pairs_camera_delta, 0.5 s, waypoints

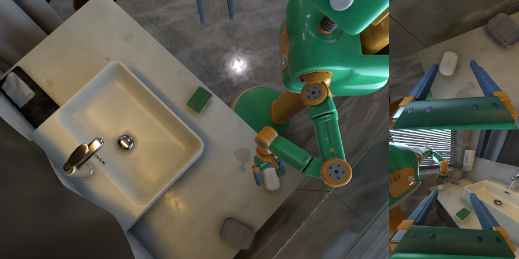R 71 -353 885, 15 99 -1, -99 15 0, 80. L 266 167 998, 24 62 75, -88 46 -10, 80. Camera 1109, -1 -19 -98

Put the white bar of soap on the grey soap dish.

R: position x=+0 y=+0 z=+0 rotation rx=-0.1 ry=-0.1 rz=+0.0 | L: position x=+13 y=-14 z=+14 rotation rx=+2.1 ry=-0.1 rz=-5.4
